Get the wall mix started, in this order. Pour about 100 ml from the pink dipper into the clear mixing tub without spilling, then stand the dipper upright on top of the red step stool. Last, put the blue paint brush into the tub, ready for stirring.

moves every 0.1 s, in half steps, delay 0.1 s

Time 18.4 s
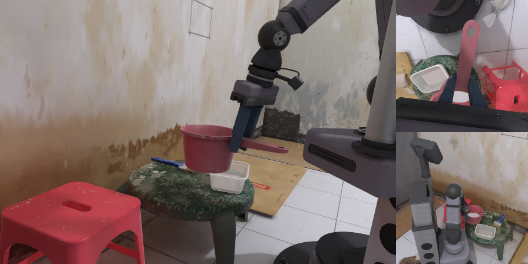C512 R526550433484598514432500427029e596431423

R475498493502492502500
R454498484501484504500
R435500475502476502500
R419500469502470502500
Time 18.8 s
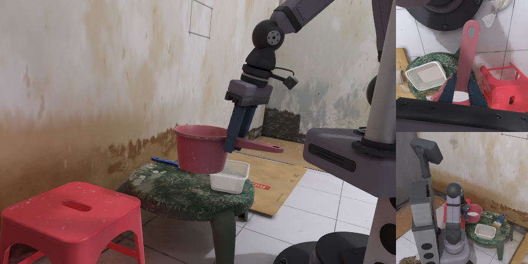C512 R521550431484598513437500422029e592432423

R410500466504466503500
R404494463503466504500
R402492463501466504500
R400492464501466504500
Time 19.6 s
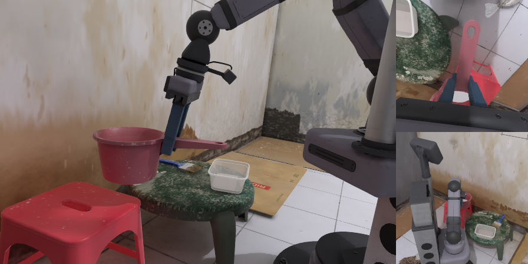C512 R481550415480598504483500401029e563447419

R415508470501470506500
R432518477501478506500
R453528486499486506500
R473534492499492506500
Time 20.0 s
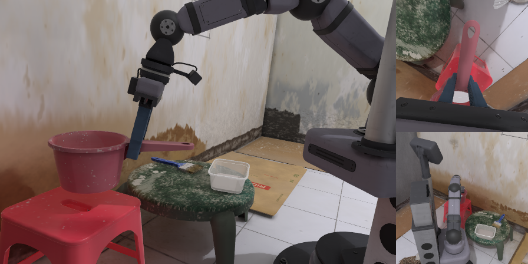C512 R463553409479598500506501400029e550461417

R484534498
R494534499
R496528499
R498518500
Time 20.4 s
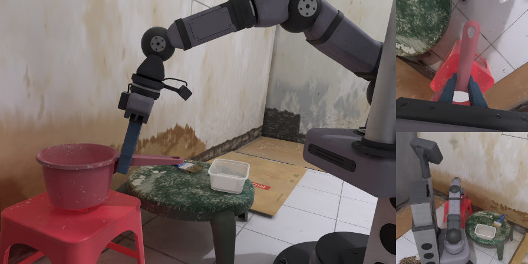C512 R459561408478598499510501400029e547466417

R498512500
R498506500
hold
hold
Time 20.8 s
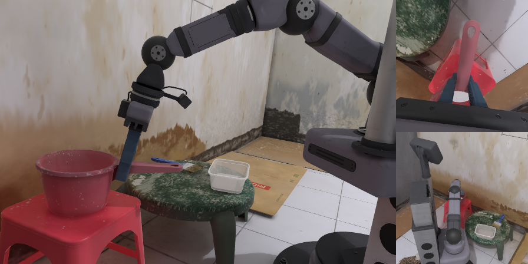C512 R459564408477597498509500400029e546468417

R500498500502500502500
hold
hold
hold
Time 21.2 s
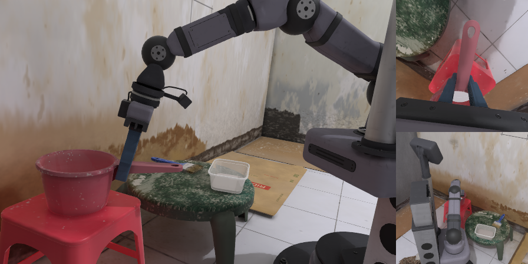C512 R459564408477597499509501400029e546467416

R500498500
hold
hold
hold
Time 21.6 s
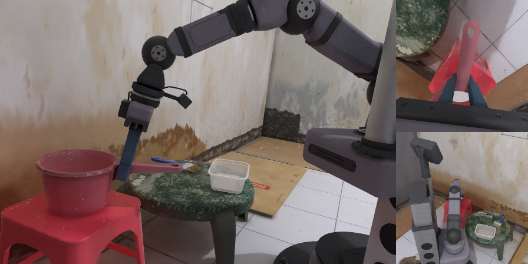C512 R459564408477597499509501400029e546467416

R500500500500500500529
hold
hold
hold
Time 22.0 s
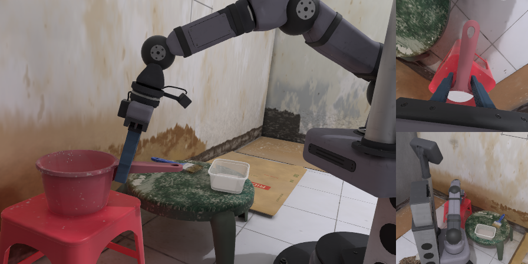C512 R459564408477597499509501400058e546468416

hold
hold
R500496500
R502486500498500498500
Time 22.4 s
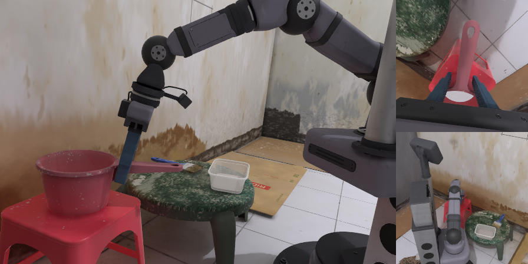C512 R459564408477597499509501400058e546467416

R506464503
R511446506
R518440517500502500500
R520446531500504500500
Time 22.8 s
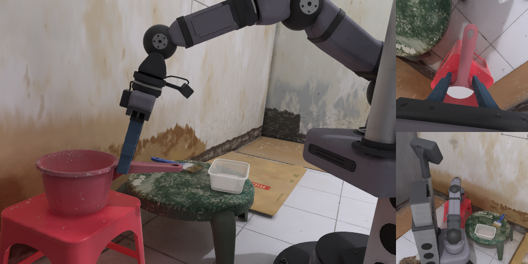C512 R460557408477597498509500400058e548464417

R519470555500508500500
R520496579500514500503
R522516594500516500500
R521524600500516500494
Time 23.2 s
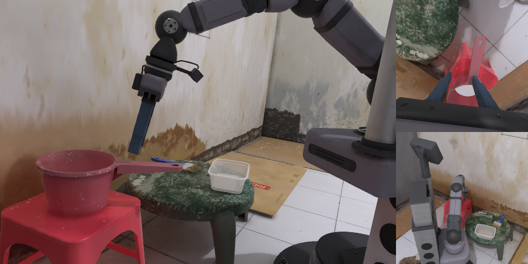C512 R465550420477597499503500400061e553457422

R520530606500518500500
R522532608500518500500
R524530606502518500500
R526526604502518500500
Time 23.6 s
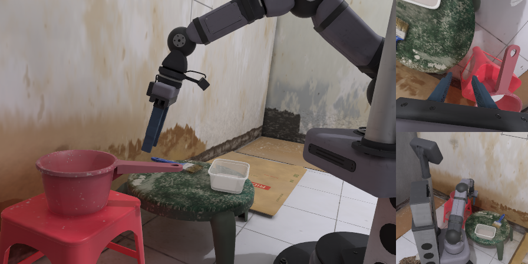C512 R469556443477597502490499401055e555456431

R522526604502516500500
R518528605500516500503
R518530605500518500500
R520530604502518500494
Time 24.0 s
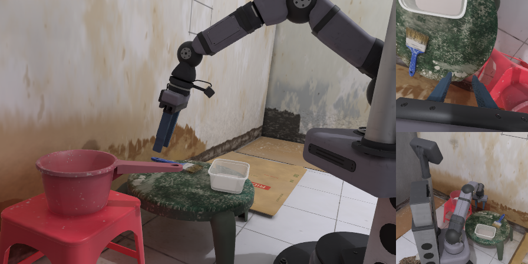C512 R474562466477597505478500403058e555458441

R516526603502518500500
R516522603502518500500
R521522602502518500500
R523524600502516500500
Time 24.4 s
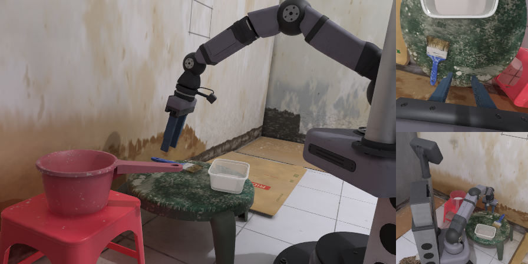C512 R478568489478597508464500407052e555464452

R522524590500514502500
R518520575500512502503
R511512550502510500500
R506508527502506500495
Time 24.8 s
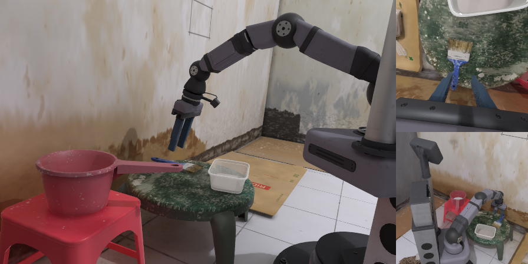C512 R483573508478597510454499411055e555472461

hold
hold
R500500500
hold
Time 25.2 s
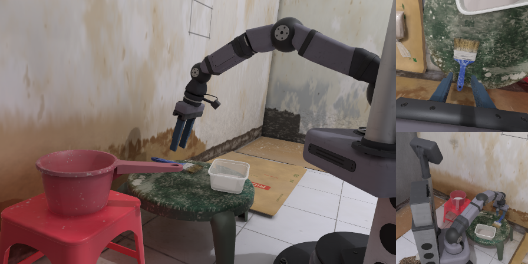C512 R484574512478597511452500412050e556473463

R500500500
hold
hold
R494502501
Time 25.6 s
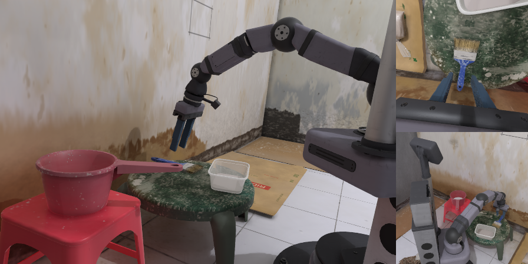C512 R484574512478597512452500412050e556473463

R489508505500500500495
R489526507
R489540507500498500491
R493550505
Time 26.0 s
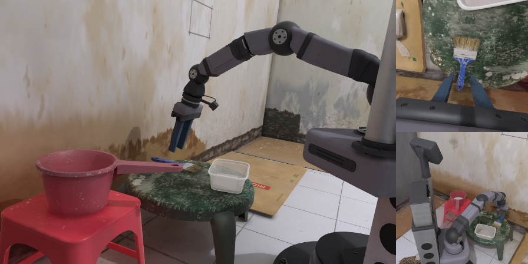C512 R482577513479597512452500412045e554477464

R496548503
R498540502
R500530500
R500518500
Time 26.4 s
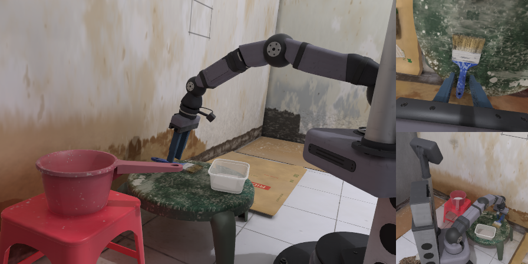C512 R481587513479597511453500412041e552485465

R500510500500500500503
hold
R500502498
R500500498500500500460
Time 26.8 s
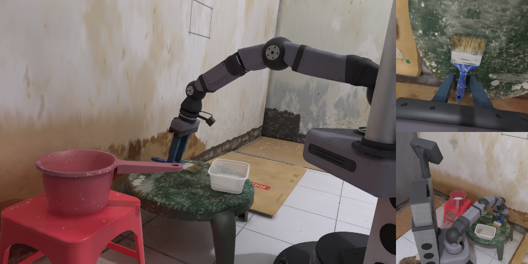C512 R481589513479597511453500412044e552486465

R500500500500500500460
R500500500500500500467
R500500500
hold
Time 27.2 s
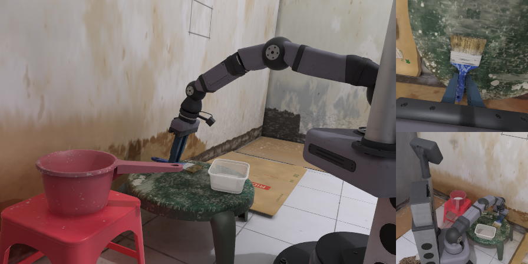C512 R481590513479597511453500412021e552486465

hold
R502492498
R506482497
R511460495
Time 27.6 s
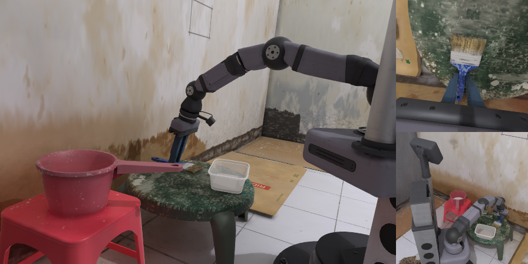C512 R481589513479597511453500412021e552486465

R517442492
R518432486
R514438484
R510456489
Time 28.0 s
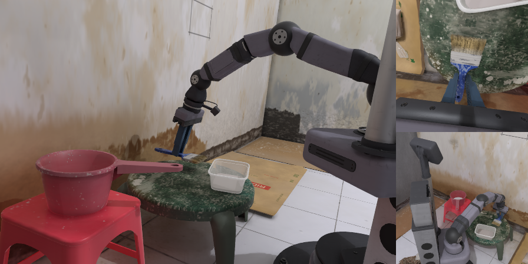C512 R484578511478597512453500412021e555474463

R505476495
hold
hold
R500500500
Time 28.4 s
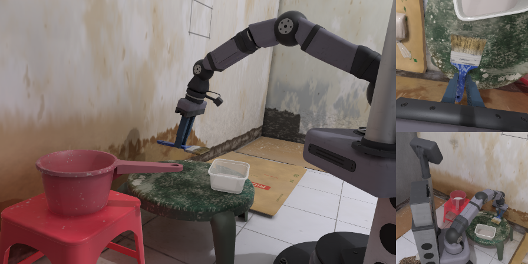C512 R486571509479597511453500412021e557469461

hold
hold
R502500498502504500500
R506498497502508500500
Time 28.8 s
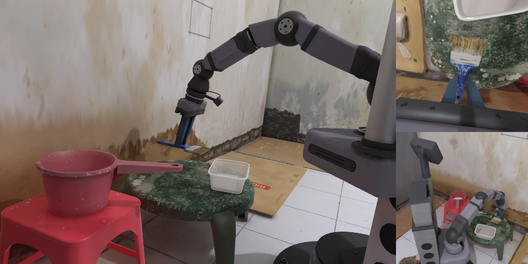C512 R486571509479597511453500412021e557469461

R515496492504514503500
R526494485506520503500
R535490482510528503500
R539490481510534503500
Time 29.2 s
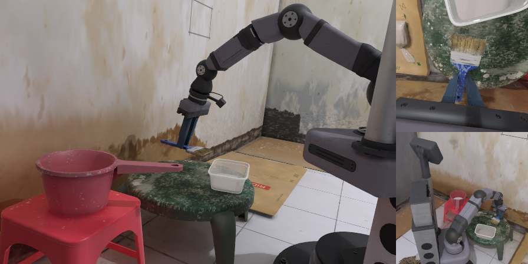C512 R489571508478596517444502417021e559464459

R541490479510534503500
R543490482512534504500
R545490480511536506500
R545490480509538505500
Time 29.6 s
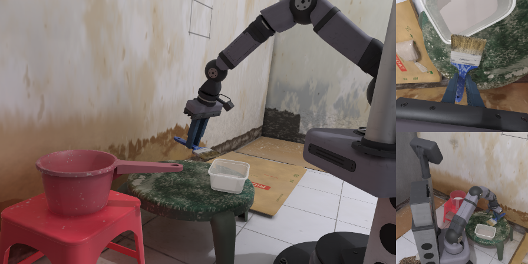C512 R498569504481594530425506434021e563455452

R543490482510536503500
R545490484512536504500
R545490482511536506500
R543490480509536505500
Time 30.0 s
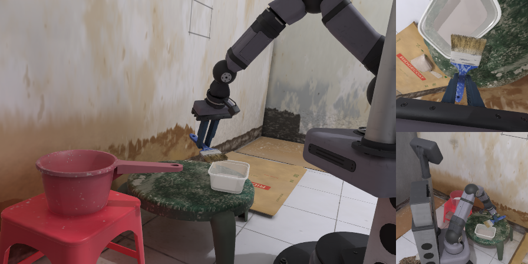C512 R508567499487590542410507457021e566449445

R541490481510538503500
R541492481512536504500
R543490480511536506500
R545486480509536505500
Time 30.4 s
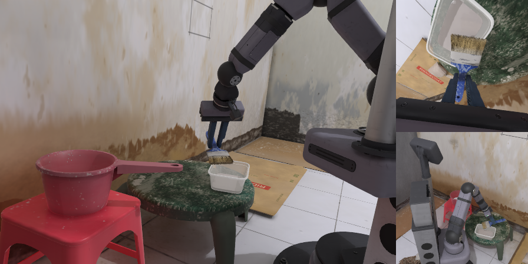C512 R517564495496586551402506483021e567447440

R545486482510536503500
R543492482510534503500
R536506485510528503500
R528518488508522503500
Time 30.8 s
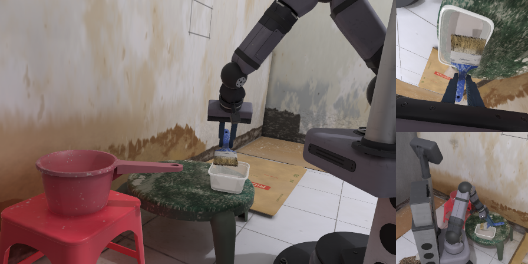C512 R526562491508582557401502510021e568445436

R517538492504514503500
R508550497
R502552500500502500500
R498546500
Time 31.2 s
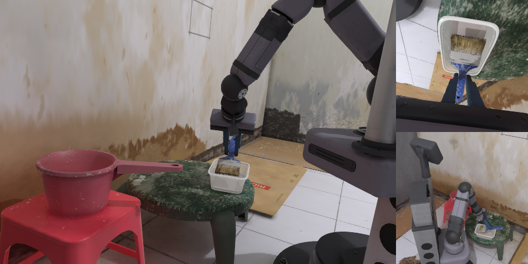C512 R531569489513579559402500521021e562449436

R498538498
R500526498
R500514500
R500508500
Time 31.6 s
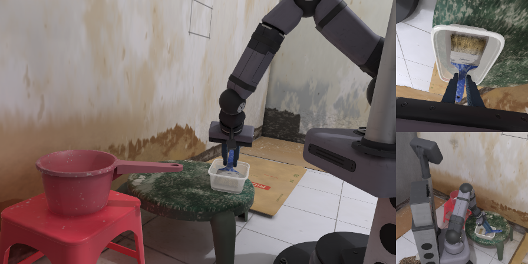C512 R531578489513579559402500522021e557454437

hold
hold
hold
R500500500500500500521
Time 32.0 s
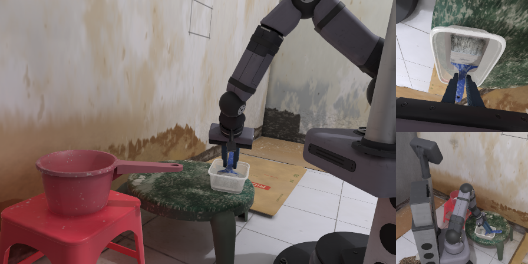C512 R531579489513580559402500522021e557455437

hold
hold
hold
R500496498
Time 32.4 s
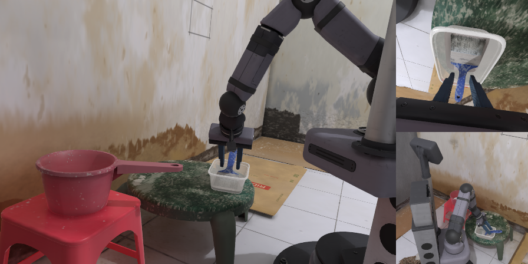C512 R531579489513580559402500522042e557455437

R501492496
R499482492500500500503
R498468486
R498454482500500500511
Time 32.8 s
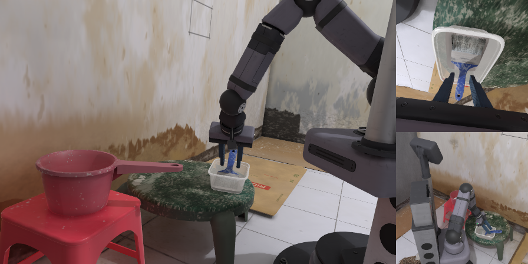C512 R530577488513580559402500521042e558454436

R499442480
R497434479500500500520
R495426479
R494424483498500500521
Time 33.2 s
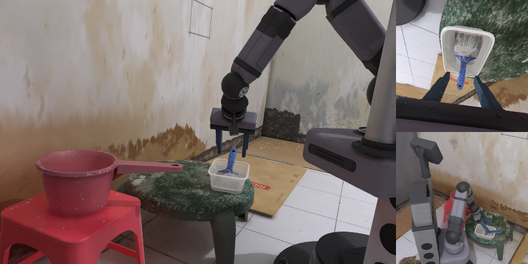C512 R530564484512580559402499521073e565446432

R497430490
R499448494500502498506
R499470496
R499486496
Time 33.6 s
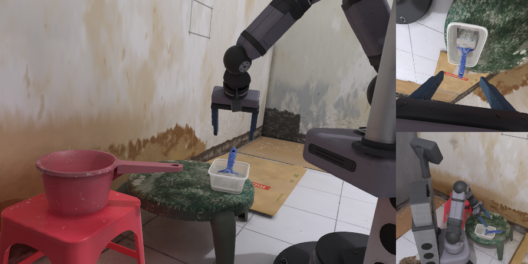C512 R529550481513580559402500521100e574440429

hold
hold
hold
hold
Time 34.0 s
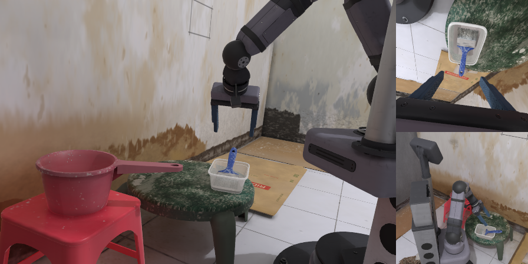C512 R529548480513580559402500522100e575439429

hold
hold
hold
hold
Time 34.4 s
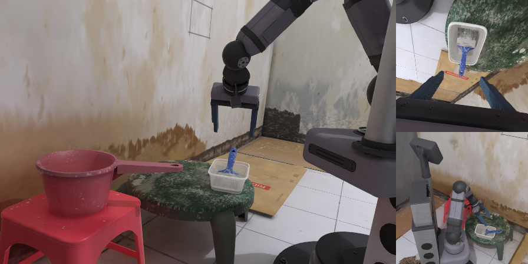C512 R529548480513580559402500522100e575439429

hold
hold
hold
hold
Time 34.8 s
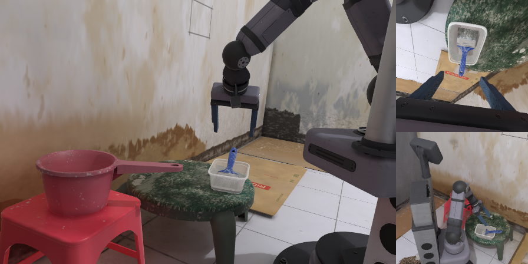C512 R529548480513580559402500522100e575439429

hold
hold
hold
hold
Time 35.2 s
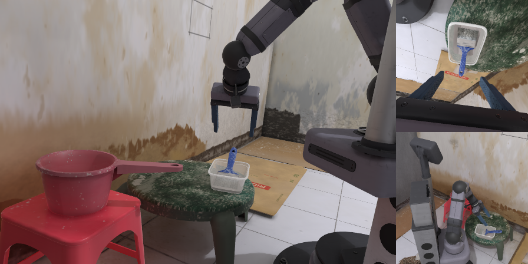C512 R529548480513580559402500522100e575439429

done
